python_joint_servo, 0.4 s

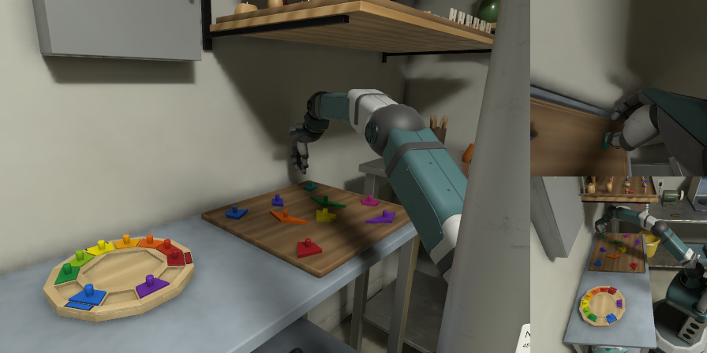R joints -1 48 45 49 -5, 809 25 86, 1 -5 -100, 100 9 1, 25, tips 15 27 125, 24 66 125, 7 66 125. Torso joints 395. Base. Camera -216 356 367, 94 -20 -28, -20 -98 1
arm.servo_j([-0.017, 0.842, 0.782, 0.862, -0.087])
arm.gripper.move(0.025)
arm.move_thumb(0.015, 0.027, 0.125)
arm.move_index(0.024, 0.066, 0.125)
arm.move_middle(0.007, 0.066, 0.125)
torso.move(0.395)
base.move(0.000, 0.000, 0.000)

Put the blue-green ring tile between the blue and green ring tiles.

arm.servo_j([0.036, 0.987, 0.540, 0.948, -0.092])
arm.move_thumb(0.015, 0.026, 0.125)
arm.move_middle(0.007, 0.067, 0.125)
